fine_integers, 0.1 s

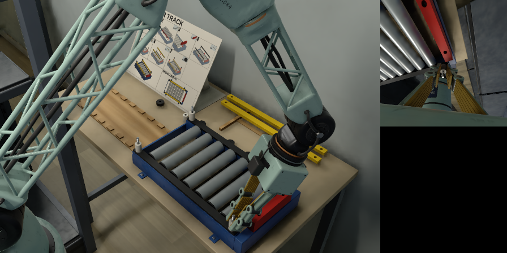R 501 -290 103, -35 20 -91, -50 -87 0, 18. Camera -42 -694 990, 52 55 -65, 73 -68 0
50113,-28960,10306,-28714,7667,6084,1847

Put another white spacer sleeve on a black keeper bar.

50116,-28962,10316,-28717,7666,6084,3276
